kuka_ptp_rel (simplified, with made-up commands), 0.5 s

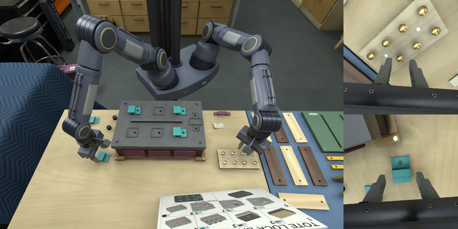R joints 54 28 -15 92 -1 43 -110, 244 -617 45, 0 1 -100, 70 -71 0, 58. L joints -21 80 19 38 -38 77 -42, 608 -84 62, 0 0 -100, -99 -16 0, 33. Torso joints 530. Base. Camera 692 -527 770, -49 33 -81, 57 82 -1

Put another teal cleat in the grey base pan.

R: PTP_REL {A1 0.23, A2 2.77, A3 0.07, A4 -0.24, A5 0.03, A6 -2.63, A7 0.36}
L: PTP_REL {A1 -0.01, A2 0.03, A3 0.00, A4 -0.05, A5 0.00, A6 0.02, A7 -0.02}
